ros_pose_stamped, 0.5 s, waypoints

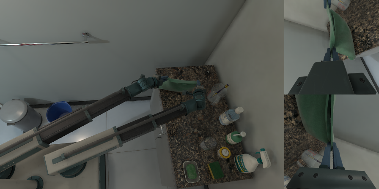R 462 -950 1074, 78 -35 -51, 51 -11 85, 6. L 512 -745 1074, 45 -73 -52, -61 17 -77, 6. Camera -75 -443 2075, 43 -12 -90, -12 -99 7
right_pose: {position: {x: 0.4617, y: -0.9504, z: 1.0744}, orientation: {x: 0.702, y: 0.512, z: 0.246, w: 0.429}}
right_gripper: {position: 0.0061}
left_pose: {position: {x: 0.5122, y: -0.7452, z: 1.0740}, orientation: {x: -0.416, y: 0.765, z: -0.492, w: 0.024}}
left_gripper: {position: 0.0059}

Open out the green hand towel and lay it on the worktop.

right_pose: {position: {x: 0.4572, y: -0.9492, z: 1.0672}, orientation: {x: 0.708, y: 0.519, z: 0.238, w: 0.415}}
right_gripper: {position: 0.0048}
left_pose: {position: {x: 0.5060, y: -0.7448, z: 1.0671}, orientation: {x: -0.428, y: 0.769, z: -0.476, w: 0.014}}
left_gripper: {position: 0.0046}
